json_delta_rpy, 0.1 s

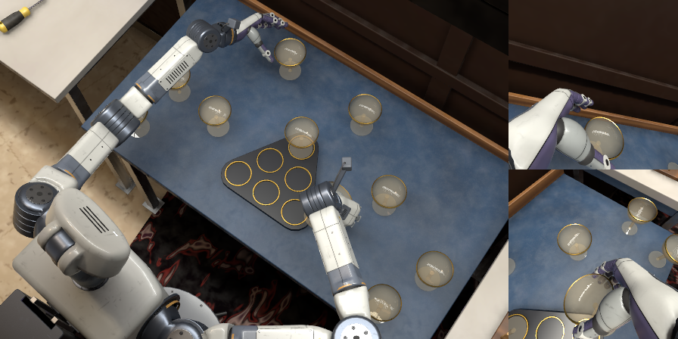R 575 -225 912, 25 51 -82, 26 -85 -45, 82, tips 15 -3 125, 21 96 125, 4 92 125, -13 89 122, -27 91 108. L 836 186 908, 30 -74 -60, -92 -38 0, 96, tips 15 13 123, 21 -104 125, 4 -106 125, -13 -107 122, -28 -104 102. Base. Camera 39 -521 2560, 26 28 -92, 65 -76 -5

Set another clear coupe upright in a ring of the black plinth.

{"right": {"position": {"x": -0.7, "y": 8.3, "z": 1.2}, "rotation": {"roll": 0.2, "pitch": -3.2, "yaw": 2.7}, "grip": 0.69}}
